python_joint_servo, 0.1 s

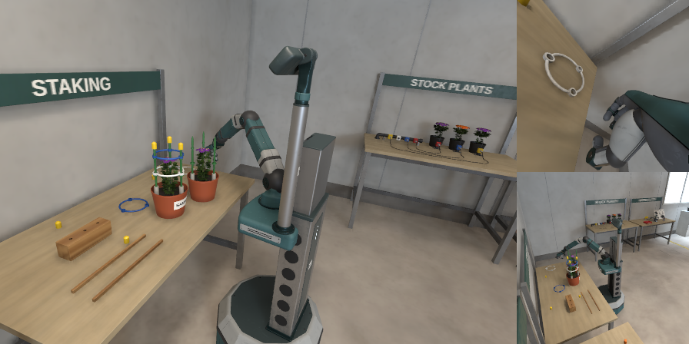R joints 32 45 79 11 -25, 668 -381 811, 1 -30 -95, 97 -22 8, 20, tips 17 22 106, 17 71 108, 6 44 74. Torso joints 480. Base. Camera -343 1072 1461, 39 -84 -38, -89 -45 9
arm.servo_j([0.559, 0.791, 1.381, 0.195, -0.428])
arm.gripper.move(0.020)
arm.move_thumb(0.017, 0.022, 0.106)
arm.move_index(0.017, 0.071, 0.108)
arm.move_middle(0.006, 0.044, 0.074)
torso.move(0.480)
base.move(0.000, 0.000, 0.000)

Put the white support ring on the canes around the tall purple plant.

arm.servo_j([0.502, 0.911, 1.245, 0.206, -0.529])
arm.move_middle(0.006, 0.043, 0.074)
